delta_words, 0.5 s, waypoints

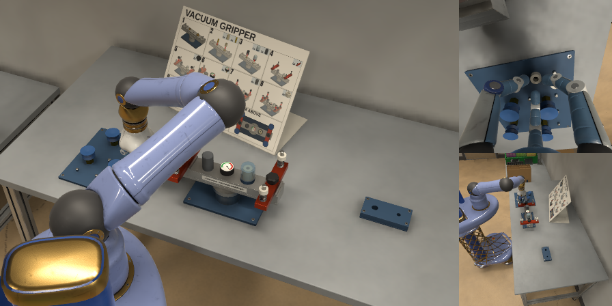R -221 1099 1112, 0 100 0, -90 0 -45, 25, tips 0 -20 147, 18 10 146, -18 10 147. Base. Camera 1145, 1 68 73, 100 -1 0

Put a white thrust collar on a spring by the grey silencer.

R right 1 down 22 near 1 tipaway 0 open 1t500500500i500501500m500500500
